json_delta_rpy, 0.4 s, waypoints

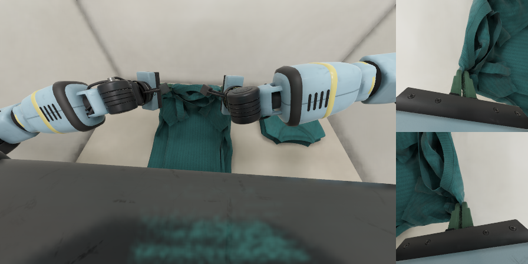R 541 -65 1040, 85 11 -52, 52 0 86, 3. L 540 145 1040, 80 -34 -49, -52 -1 -85, 4. Base. Camera 142 5 1373, 53 4 -85, 7 -100 0

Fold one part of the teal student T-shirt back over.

{"right": {"position": {"x": 31.2, "y": -0.5, "z": -36.2}, "rotation": {"roll": -3.6, "pitch": 8.8, "yaw": -5.0}, "grip": 0.00}, "left": {"position": {"x": 32.3, "y": -0.9, "z": -35.4}, "rotation": {"roll": 0.1, "pitch": 8.5, "yaw": -0.1}, "grip": 0.00}}
